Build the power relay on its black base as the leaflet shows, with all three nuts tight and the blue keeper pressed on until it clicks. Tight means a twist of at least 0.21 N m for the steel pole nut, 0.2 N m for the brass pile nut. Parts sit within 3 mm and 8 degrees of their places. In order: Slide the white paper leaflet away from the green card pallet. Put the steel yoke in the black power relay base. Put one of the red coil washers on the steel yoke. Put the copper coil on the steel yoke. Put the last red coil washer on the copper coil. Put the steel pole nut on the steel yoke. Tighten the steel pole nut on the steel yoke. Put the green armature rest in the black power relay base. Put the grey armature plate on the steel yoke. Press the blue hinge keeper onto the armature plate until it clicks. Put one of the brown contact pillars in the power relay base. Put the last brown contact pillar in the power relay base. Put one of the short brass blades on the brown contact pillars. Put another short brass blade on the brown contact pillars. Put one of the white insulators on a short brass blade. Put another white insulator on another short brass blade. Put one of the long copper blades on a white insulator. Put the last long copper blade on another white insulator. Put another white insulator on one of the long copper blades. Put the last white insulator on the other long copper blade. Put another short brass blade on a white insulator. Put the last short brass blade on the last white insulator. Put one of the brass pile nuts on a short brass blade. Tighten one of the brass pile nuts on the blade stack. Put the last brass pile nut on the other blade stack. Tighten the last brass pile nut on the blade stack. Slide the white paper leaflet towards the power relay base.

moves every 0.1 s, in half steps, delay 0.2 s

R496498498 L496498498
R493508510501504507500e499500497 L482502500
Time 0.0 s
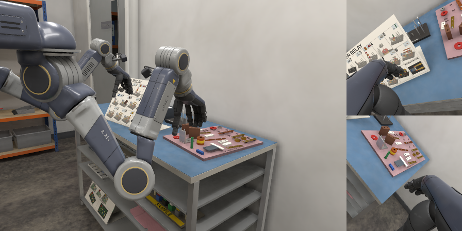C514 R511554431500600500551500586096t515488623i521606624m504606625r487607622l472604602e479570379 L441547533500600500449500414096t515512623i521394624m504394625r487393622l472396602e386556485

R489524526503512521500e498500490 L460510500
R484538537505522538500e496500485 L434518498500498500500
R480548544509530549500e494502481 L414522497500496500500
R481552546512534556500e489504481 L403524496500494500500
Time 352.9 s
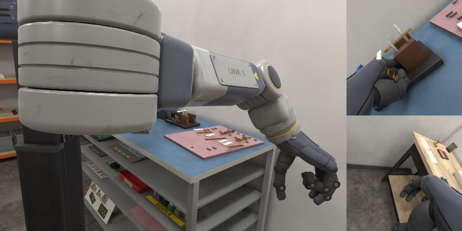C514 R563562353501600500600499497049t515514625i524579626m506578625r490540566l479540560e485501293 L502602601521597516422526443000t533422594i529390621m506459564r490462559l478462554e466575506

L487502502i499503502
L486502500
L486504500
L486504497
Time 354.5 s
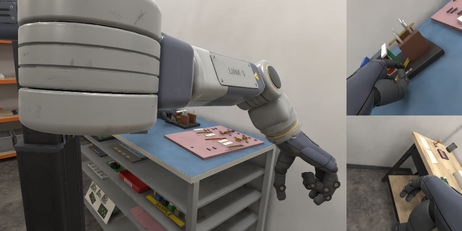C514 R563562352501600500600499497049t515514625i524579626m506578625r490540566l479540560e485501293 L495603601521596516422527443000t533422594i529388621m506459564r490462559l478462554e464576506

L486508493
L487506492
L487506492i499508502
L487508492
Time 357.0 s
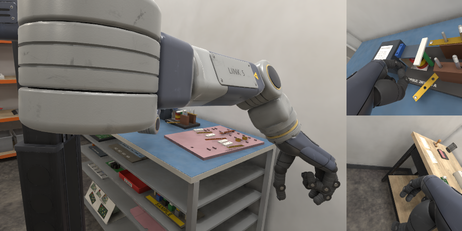C514 R563562353501600500600499497049t515514625i524579626m506578625r490540566l479540560e485501293 L497586601500600505501505400000t533422594i529391622m506459564r490462559l478462554e476573507

L514500507494478499500
hold
hold
hold
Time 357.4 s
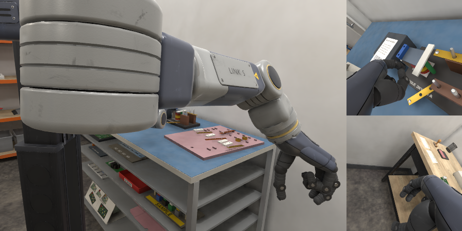C514 R563562353501600500600499497049t515514625i524579626m506578625r490540566l479540560e485501293 L501587603500600500519500402000t533422594i529391622m506459564r490462559l478462554e481570511

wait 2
Lt500507508i498500500m500500501
Lt497526523i493501501m500500503r500500501
Lt491563532i492503502m501499506r500500502l501500501
Lt486571524i491505503m501498508r500499505l501500502
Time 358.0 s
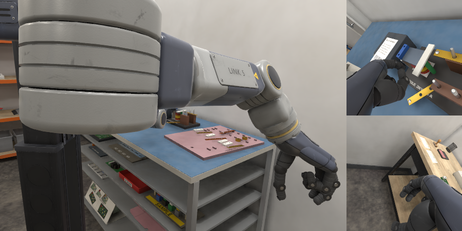C514 R563562353501600499600499497049t515514625i524579626m506578625r490540566l479540560e485501293 L501587603500600500519500402000t533425598i528391622m506459564r490462559l478462554e481570511

Lt486564507i493503501l501499504
Lt489537497i494502500m500498505
Lt494519496
Lr500499501
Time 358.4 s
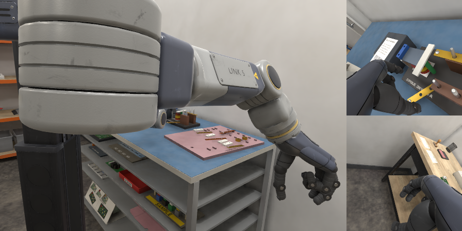C514 R563562353501600500600499497049t515514625i524579626m506578625r490540566l479540560e485501293 L501587603500600500519500402058t519499626i517396624m506458572r490461564l479462557e481570511

Lt499504499r500499501l500499501
Lr500499501
Lr500499502
L499502498t500494501i500506500r500500501
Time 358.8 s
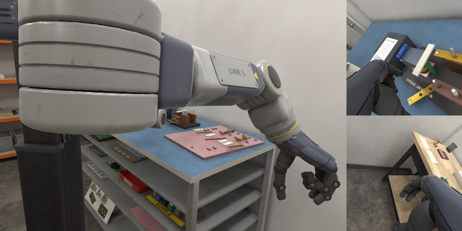C514 R563562353501600500600499497049t515514625i524579626m506578625r490540566l479540560e485501293 L501587603500600500519500402070t515512623i515398625m506457574r490460565l478461559e481570511

L500508500t500488501i500511500
L501512502t500485501i500511500
L501512502t500487496i500511491
L501512502t500489491i501512483
L501514502t501487483i501511483
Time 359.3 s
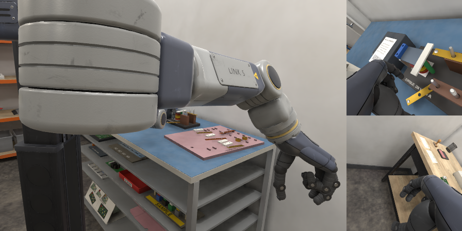C514 R563562353501600500600499497049t515514625i524579626m506578625r490540566l479540560e485501293 L501589603500600500519500402048t515497624i515412624m506457574r490460566l478461559e481570511

L501514502i501510490
L500514500t501489490i501510497
L501512502t500489497i501511500
L502512503t501490499i501505500
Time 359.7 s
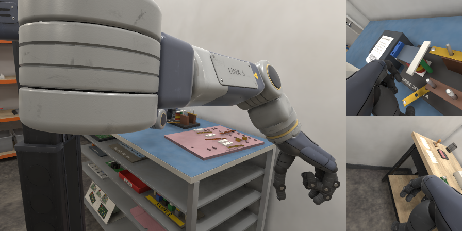C514 R563562353501600500600499497049t515514625i524579626m506578625r490540566l479540560e485501293 L502592604500600500519500402029t516485608i516425608m506457574r490460566l478461559e481570510

L504512502i500501500
L503512501t500496498i501506497m500500499r500500499l501500499
L501514502t500502500i500502500m500499500r499500500l501500500
L498516501t500499500r500500501
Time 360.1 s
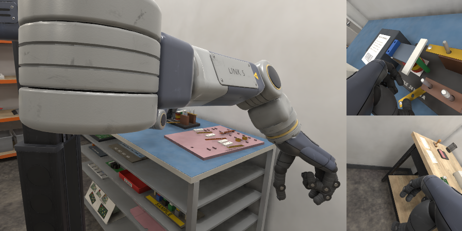C514 R563562353501600500600499497049t515514625i524579626m506578625r490540566l479540560e485501293 L503595604500600500519500402015t517474607i517432608m506457574r490460566l478461559e481571510

L497518499t500498500i500503500r500499500
L497516499t501488496i502512495m500500497r500499498l500500498
L499516498t500499500i500499500m500501500r500499500l500500501
L499514498r500500501l500500501
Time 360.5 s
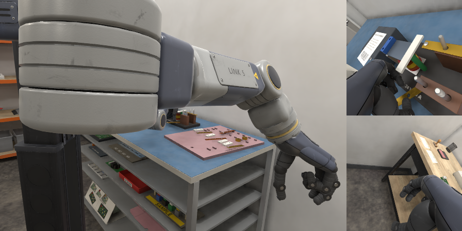C514 R563562353501600500600499497049t515514625i524579626m506578625r490540566l479540560e485501293 L503599605500600500519500402008t517470605i518438606m506456573r490459565l479461559e481571509

L497510499m500500502
L497506499
L499504498
hold
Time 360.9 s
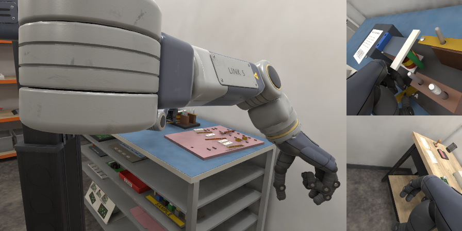C514 R563562353501600500600499497049t515514625i524579626m506578625r490540566l479540560e485501293 L503602605500600500519500402011t517472606i517434607m506457574r490459566l479461560e480572508

L499500498
hold
hold
Lt500495500i500505500
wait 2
Li500504501
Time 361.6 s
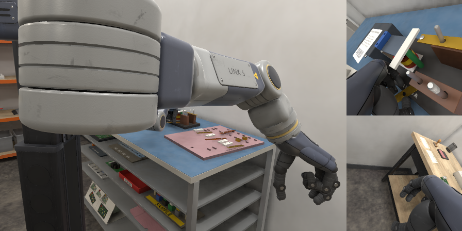C514 R563562353501600500600499497049t515514625i524579626m506578625r490540566l479540560e485501293 L503602605500600500519500402007t517469606i518437607m506456574r490459566l479461560e480572508

Li500504501
Lt500499500i500504501
Lt500502500i500501500
Lt501497498i501503498m500500499r500500498l500500499
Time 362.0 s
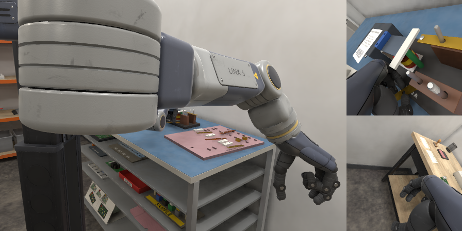C514 R563562353501600500600499497049t515514625i524579626m506578625r490540566l479540560e485501293 L503602605500600500519500402004t517467607i518440608m506456574r490459566l479461560e480572508

Lt501493496i501506496m500500497r500500497l500500497
L497502499t502490495i502509495l501500497
Lt501490496m500500497r500500497
L497502499m500500497r500500497l501499498
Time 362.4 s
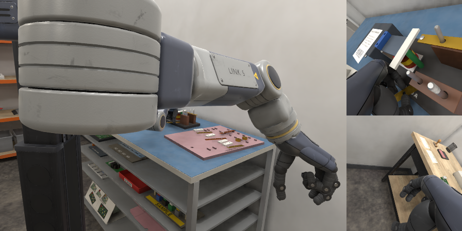C514 R563562353501600500600499497049t515514625i524579626m506578625r490540566l479540560e485501293 L503602605500600500519500402004t517467606i518441607m507456572r490459564l479461558e480572508

Lm500500497l500500498
L499504498i501509496m500500497r500500497l500500498
Lm500500497r500500497l500500498
hold
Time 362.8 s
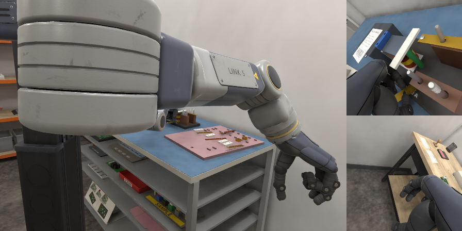C514 R563562352501600500600499497049t515514625i524579626m506578625r490540566l479540560e485501293 L503602605500600500519500402004t518467607i519441607m507456569r490460561l479460555e480572508

Lt501490495m500500497r500499497l500499498
hold
hold
L494494499m500499498r499499498l500499498
L487488499
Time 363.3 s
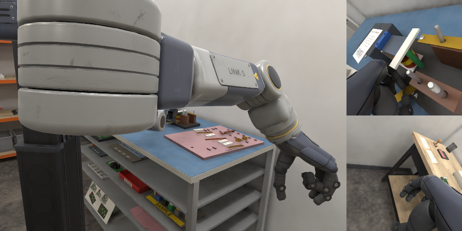C514 R563562352501600500600499497049t515514625i524579626m506578625r490540566l479540560e485501293 L503602604500600500519500402004t518467607i518441607m507456565r490459557l479459553e480572508

L473484496
L464480493
L466464492
L473448492
